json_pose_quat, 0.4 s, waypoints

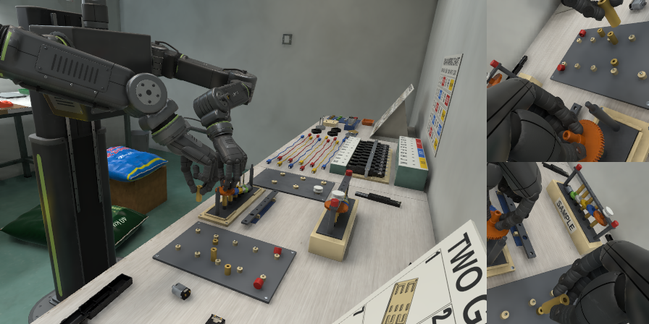R 515 -191 121, 0 0 -100, 84 55 0, 5, tips 13 30 105, 20 49 105, 6 47 106, -8 34 51, -18 34 46. L 503 -55 76, 0 -2 -100, -89 46 -1, 5, tips 13 -30 105, 21 -49 105, 5 -46 106, -8 -35 49, -18 -34 45. Base. Camera 829 -677 377, -39 86 -33, 90 43 6
{"right": {"position": [0.515, -0.191, 0.121], "rotation": [0.001, 0.476, 0.880, 0.000], "gripper": 0.005, "thumb": [0.013, 0.030, 0.105], "index": [0.020, 0.049, 0.105], "middle": [0.006, 0.047, 0.106], "ring": [-0.008, 0.034, 0.051], "little": [-0.018, 0.034, 0.046]}, "left": {"position": [0.503, -0.055, 0.076], "rotation": [0.003, 0.518, -0.855, 0.008], "gripper": 0.005, "thumb": [0.013, -0.030, 0.105], "index": [0.021, -0.049, 0.105], "middle": [0.005, -0.046, 0.106], "ring": [-0.008, -0.035, 0.049], "little": [-0.018, -0.034, 0.045]}, "base": [0.000, 0.000, 0.000]}

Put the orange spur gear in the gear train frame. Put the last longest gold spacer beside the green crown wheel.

{"right": {"gripper": 0.000, "thumb": [0.014, 0.036, 0.103], "index": [0.020, 0.046, 0.104], "middle": [0.006, 0.045, 0.105], "ring": [-0.008, 0.035, 0.051]}, "left": {"position": [0.503, -0.055, 0.073], "gripper": 0.000, "thumb": [0.015, -0.037, 0.104], "index": [0.020, -0.045, 0.104], "middle": [0.005, -0.043, 0.104], "ring": [-0.008, -0.035, 0.050], "little": [-0.018, -0.034, 0.046]}}
